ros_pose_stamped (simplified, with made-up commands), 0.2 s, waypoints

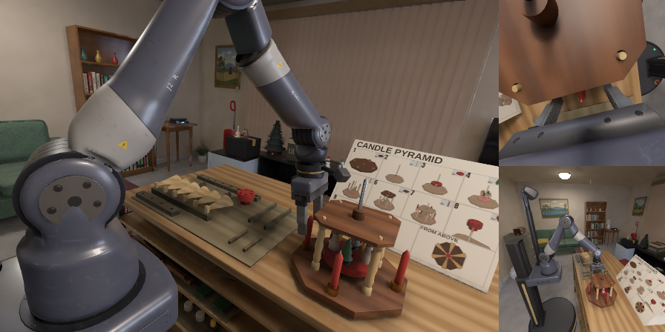R 487 -180 982, 0 -15 -99, -100 -1 0, 79. Base. Camera -52 -377 1287, 77 57 -30, 61 -79 7
pose: {position: {x: 0.4872, y: -0.1803, z: 0.9821}, orientation: {x: 0.710, y: -0.700, z: 0.052, w: 0.051}}
gripper: {position: 0.0793}
base: {forward: 0.0000, left: 0.0000, turn_left: 0.000}

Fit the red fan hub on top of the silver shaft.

pose: {position: {x: 0.4873, y: -0.1795, z: 0.9976}, orientation: {x: 0.710, y: -0.701, z: 0.052, w: 0.051}}
base: {forward: 0.0001, left: 0.0002, turn_left: 0.000}
